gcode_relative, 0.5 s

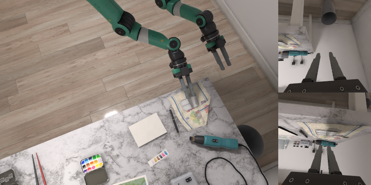R 478 132 66, 89 4 -45, -4 100 0, 16. L 404 348 84, 83 22 -50, -26 97 0, 30. Base. Camera 700 -197 989, -32 11 -94, 34 94 0

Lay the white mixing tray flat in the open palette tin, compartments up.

T1 G91 G1 X8.9 Y1.8 Z-46.9 A-0.3 B7.7 C0.4 S15.7
